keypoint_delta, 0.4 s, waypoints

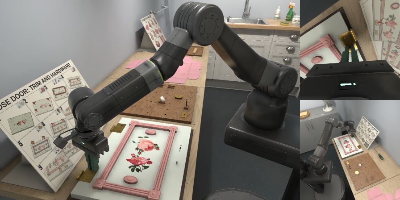R -177 523 556, 0 100 1, -81 0 59, 8. Base. Camera 545, 0 46 89, 100 0 0

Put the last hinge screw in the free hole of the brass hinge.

R499501500481500495522500503 B500500500
